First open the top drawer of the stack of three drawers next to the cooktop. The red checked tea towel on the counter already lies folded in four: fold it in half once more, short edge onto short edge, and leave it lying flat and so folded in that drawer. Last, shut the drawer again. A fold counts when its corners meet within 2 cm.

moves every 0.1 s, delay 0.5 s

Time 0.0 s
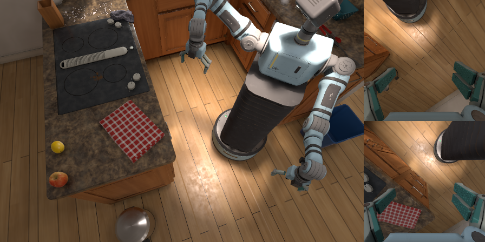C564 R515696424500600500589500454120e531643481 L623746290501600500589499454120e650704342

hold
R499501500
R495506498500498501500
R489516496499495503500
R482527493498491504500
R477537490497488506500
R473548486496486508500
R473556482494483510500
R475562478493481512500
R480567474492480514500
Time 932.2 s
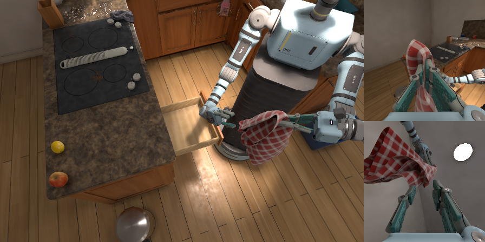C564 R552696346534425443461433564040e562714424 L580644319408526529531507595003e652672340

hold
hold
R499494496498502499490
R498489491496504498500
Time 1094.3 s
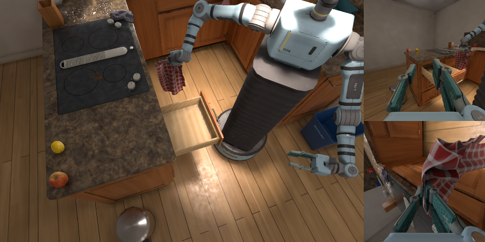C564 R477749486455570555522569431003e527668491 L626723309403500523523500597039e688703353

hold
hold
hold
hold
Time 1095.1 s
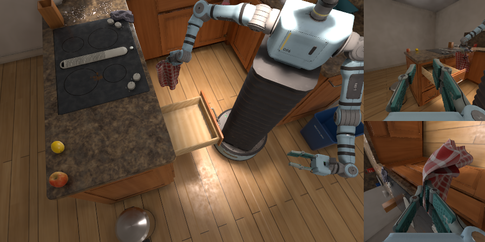C564 R477750486455570555522569431003e527668491 L626723309403500523523500597039e688703353

hold
hold
hold
hold
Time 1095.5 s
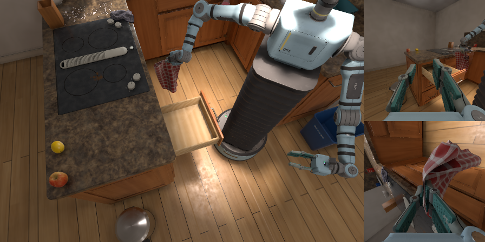C564 R477750486455570555522569431003e527668491 L626723309403500523523500597039e688703353

hold
hold
hold
hold
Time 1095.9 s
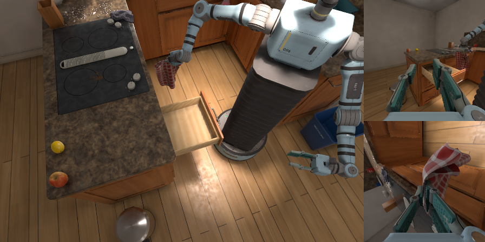C564 R477750486455570555522569431003e527668491 L626723309403500523523500597039e688703353

hold
hold
hold
hold
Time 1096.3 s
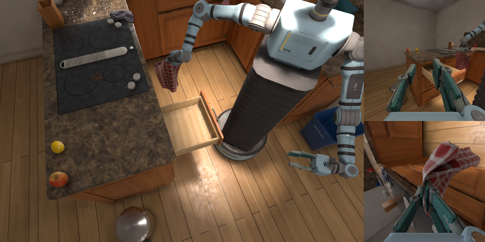C564 R477750486455570555522569431003e527668491 L626723309403500523523500597039e688703353

hold
hold
hold
hold
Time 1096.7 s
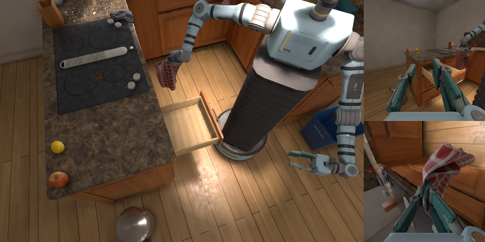C564 R477750486455570555522569431003e527668491 L626723309403500523523500597039e688703353

hold
hold
hold
hold
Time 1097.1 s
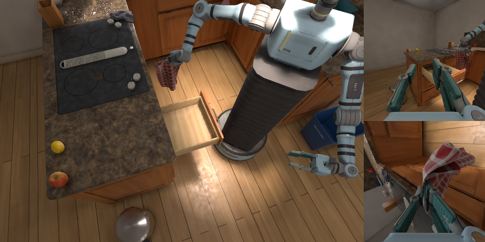C564 R477750486455570555522569431003e527668491 L626723309403500523523500597039e688703353

hold
hold
hold
hold
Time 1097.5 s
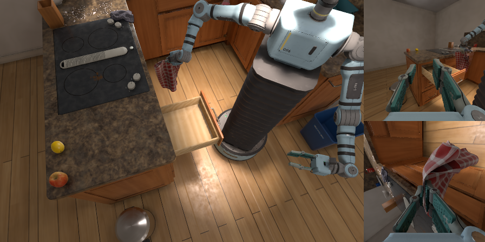C564 R477750486455570555522569431003e527668491 L626723309403500523523500597039e688703353

hold
hold
hold
R503504492497500499500
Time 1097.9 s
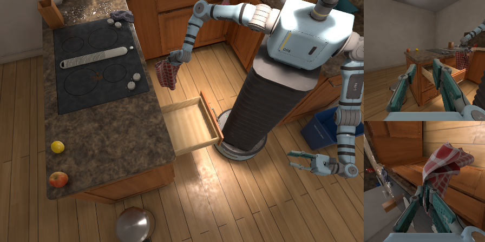C564 R477750486455570555522569431003e527668491 L626723309403500523523500597039e688703353

R506509485493500498500
R507511481492500497500
R506511480492500497500
R507511480491500498500
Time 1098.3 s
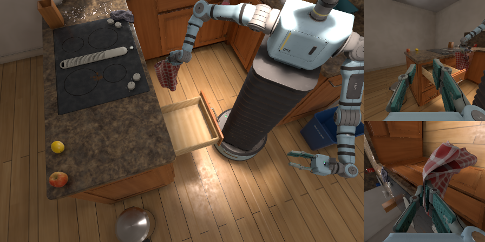C564 R477750486455570555522569431003e527668491 L626723309403500523523500597039e688703353

R507511480491500498500
R507510480491500497500
R507510480491500497500
R506510480491499497500
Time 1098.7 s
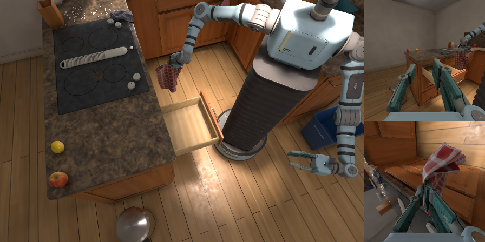C564 R479753480458576549524562425003e528671491 L626723309403500523523500597039e688703353

R506509481491499497500
R506508481490500497500
R506507482490500497500
R507506482490500497500
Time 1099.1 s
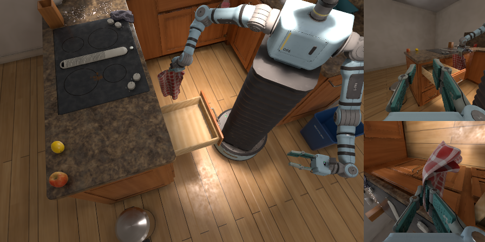C564 R482758471461583539526551418003e530676491 L626723309403500523523500597039e688703353

R507506481490500497500
R506506481490500497500
R506506481490500497500
R506505483491500497500
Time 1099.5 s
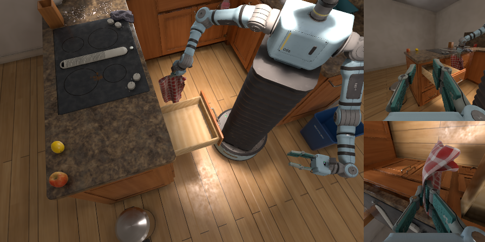C564 R485761463464589528528539412003e531678491 L626723309403500523523500597039e688703353

R505503485493500497500
R504503485494499498500
R504503485494499498500
R505503485493500498500
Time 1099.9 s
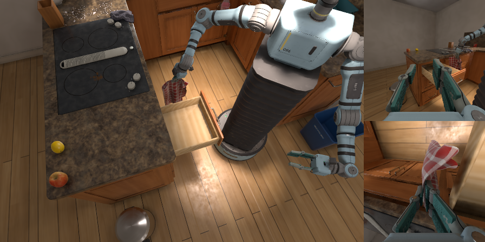C564 R488764455468593515529525408003e531679490 L626723309403500523523500597039e688703353

R506502484493500498500
R506502484494500498500
R506502485494500498500
R506502485495500499500
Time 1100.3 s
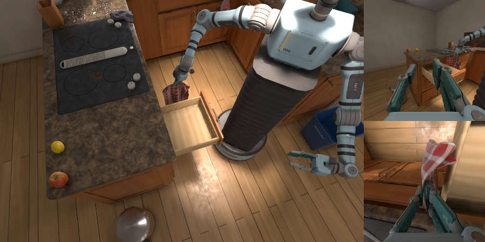C564 R490766448471596506531515406003e532681490 L626723309403500523523500597039e688703353

R505501485497500499500
R505502485
R505502485500500500500
R505502485
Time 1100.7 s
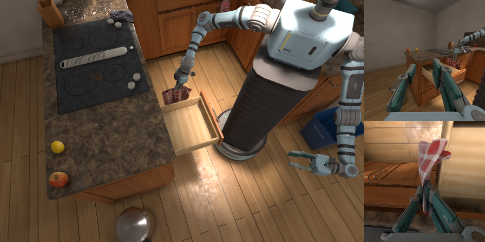C564 R492767442474597498531506405003e533684489 L626723309403500523523500597039e688703353

R505501485501500501500
R505501486
R505501485501500501500
R504501485502500501500
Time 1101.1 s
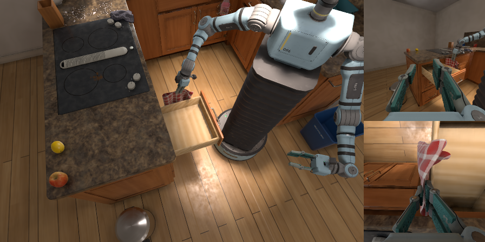C564 R494768435475597495531502405003e535689487 L626723309403500523523500597039e688703353

R505501485503500501500
R505501485503500501500
R505502485504500502500
R505502485504500502500
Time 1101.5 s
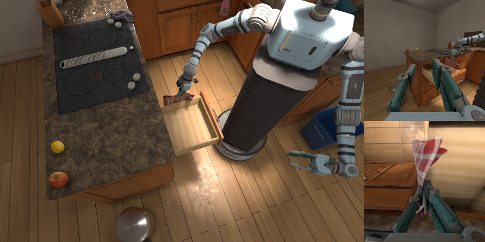C564 R496769429475597496531504405003e538696482 L626723309403500523523500597039e688703353

R505501485504500502500
R505501485504500502500
R505501485504500502500
R505501485504500501500
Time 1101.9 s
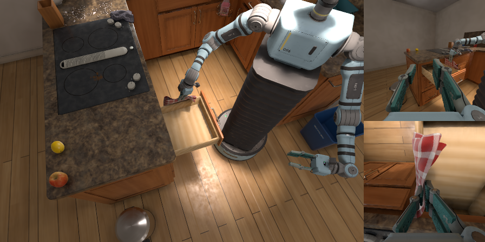C564 R498769423473596500530509405003e542704475 L626723309403500523523500597039e688703353

R505501486503500501500
R504500491502500501500
hold
hold
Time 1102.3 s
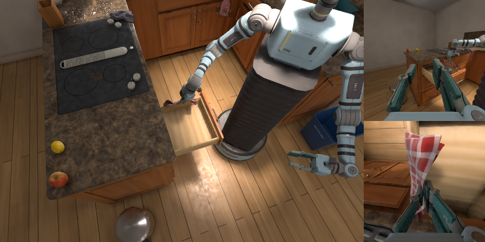C564 R500770417471595507530516406003e546710465 L626723309403500523523500597039e688703353

R500500500
hold
hold
R500500500
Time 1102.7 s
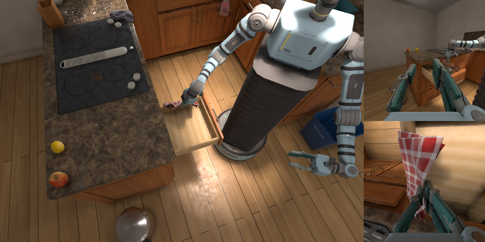C564 R502771412470595511530520407003e550714457 L626723309403500523523500597039e688703353

hold
hold
hold
hold
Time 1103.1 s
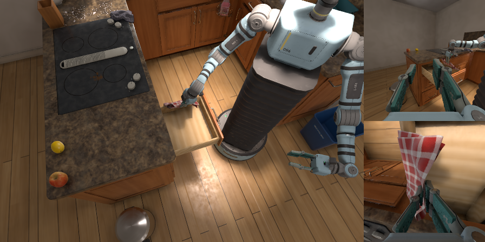C564 R501771412470595511530520407003e550714457 L626723309403500523523500597039e688703353

hold
hold
hold
hold
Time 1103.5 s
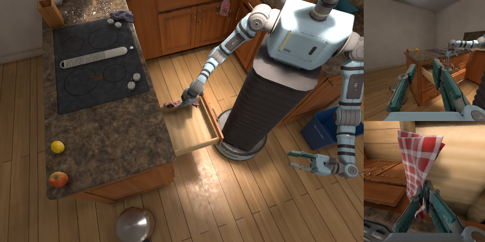C564 R501771412470595511530520407003e550714457 L626723309403500523523500597039e688703353

R502497494501500500500
R504495488
R505494485502500501500
R504493484
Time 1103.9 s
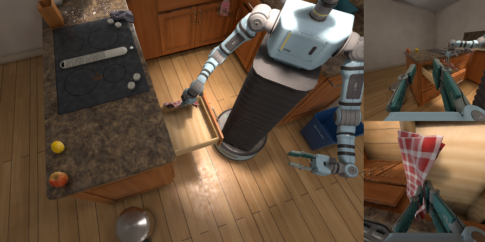C564 R501771412470595511530520407003e550714457 L626723309403500523523500597039e688703353

R504493485502500501500
R505493486
R505492486502500501500
R505492486
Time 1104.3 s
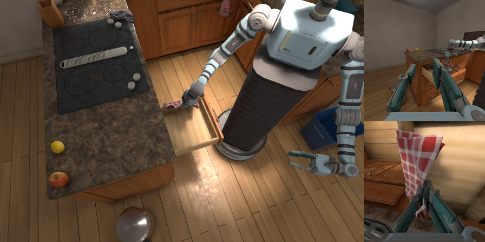C564 R503769408469594512530522407003e551715452 L626723309403500523523500597039e688703353

R506492486
R506493487
R505493487
R504493487
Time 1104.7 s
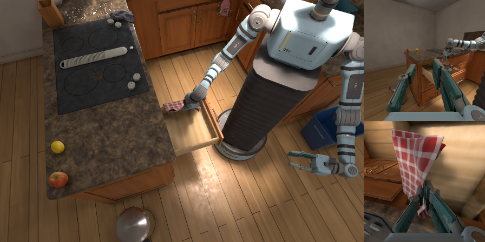C564 R504767403469594514530524408003e553715446 L626723309403500523523500597039e688703353

R504493487
R504492487
R504492488
R503492489
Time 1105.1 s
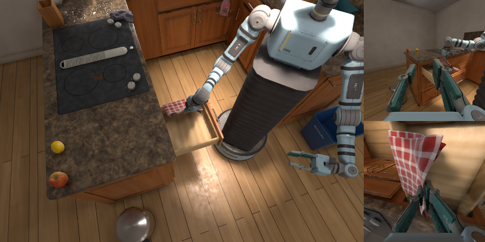C564 R507763397468593515529525408003e555716440 L626723309403500523523500597039e688703353

R503495493
hold
hold
hold
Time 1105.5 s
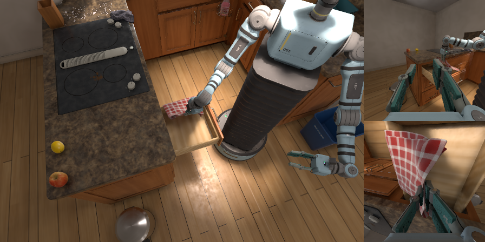C564 R508760392468594515529525408003e556715434 L626723309403500523523500597039e688703353

hold
hold
hold
hold
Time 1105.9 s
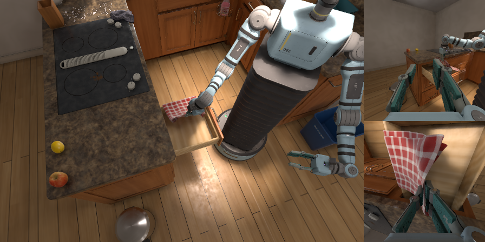C564 R509759389468594515529525408003e557714431 L626723309403500523523500597039e688703353

hold
hold
hold
hold
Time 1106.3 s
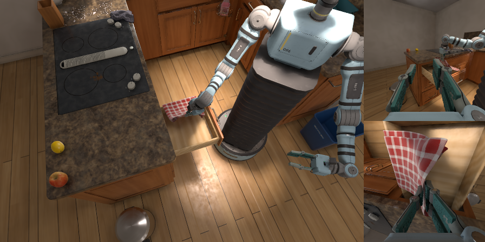C564 R509759389468594515529525408003e557714431 L626723309403500523523500597039e688703353

hold
hold
R500497497500499501500
R501495495
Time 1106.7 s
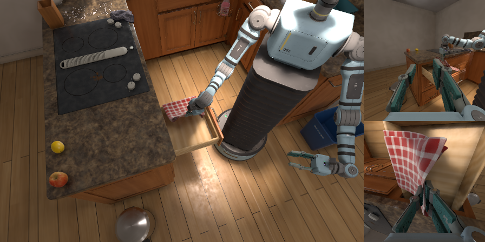C564 R509759389468594515529525408003e557714431 L626723309403500523523500597039e688703353

R502494494500500501500
R503494494499500502500
R503494494
R502494494499499502500
R502494494
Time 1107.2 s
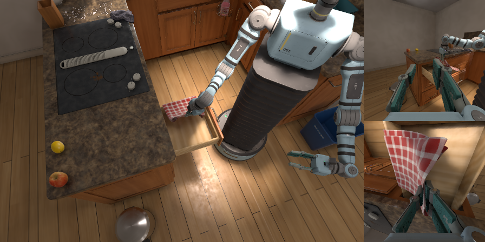C564 R509758388467593515530525408003e557714431 L626723309403500523523500597039e688703353

R503494494
R503495495500500501500
R502495495
R501495495499500500500
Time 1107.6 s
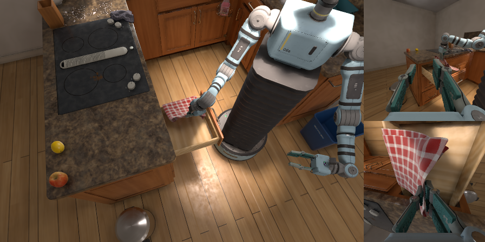C564 R510755386465593514530525408003e559714429 L626723309403500523523500597039e688703353

R501495495
R502495495
R502495495
R502496494499500500500
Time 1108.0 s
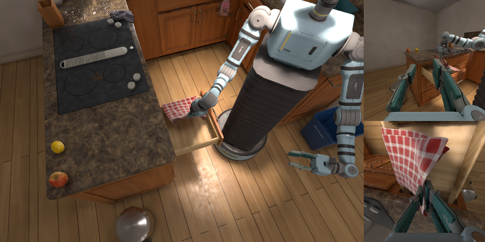C564 R511753384464592514530525408003e560714427 L626723309403500523523500597039e688703353

R502496494
hold
hold
hold
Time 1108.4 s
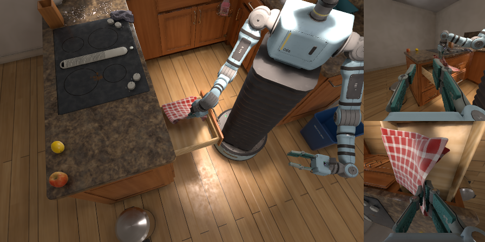C564 R512751381464592513530524408003e560713425 L626723309403500523523500597039e688703353

hold
R500499500
hold
hold
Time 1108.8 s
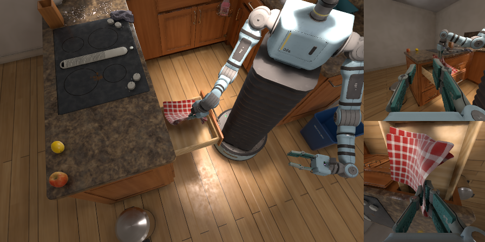C564 R512750379464592512530524407003e561713423 L626723309403500523523500597039e688703353

hold
hold
hold
hold
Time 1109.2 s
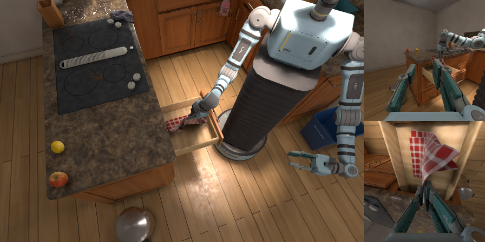C564 R512750380464593512530524407003e561713423 L626723309403500523523500597039e688703353

hold
hold
hold
hold
